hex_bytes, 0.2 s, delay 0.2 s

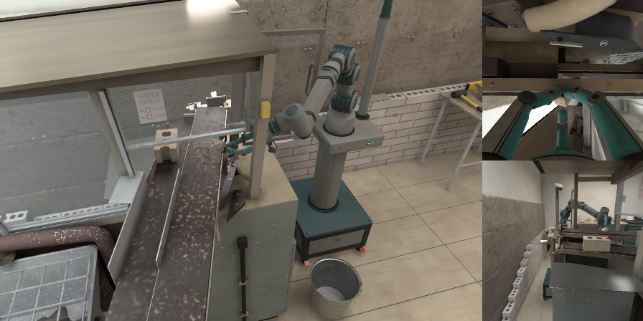R -62 794 1090, -89 45 0, -22 -44 -87, 29, tips 0 -12 179, 11 6 179, -42 24 179. Camera 1965, -1 62 78, 100 2 0

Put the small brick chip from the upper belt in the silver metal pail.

7FC8027F9800800800D84800800800800800800800800800
